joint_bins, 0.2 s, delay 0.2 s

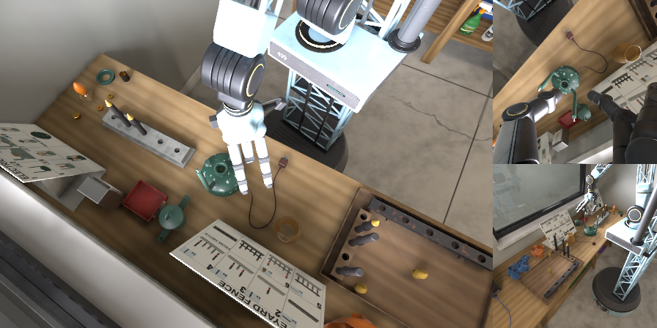R joints 1 7 11 132 -3 41 -44, 488 74 340, 0 -1 -100, 55 84 -1, 46, tips 0 -36 176, 30 124 157, 0 33 178, -30 124 157. Torso joints 605. Base. Camera 681 312 974, -22 -28 -93, -68 73 -6

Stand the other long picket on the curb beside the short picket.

117 130 137 127 125 129 131 76 128 128 128 128 128 128 128 128 128 128 128 128 128 128 128 128
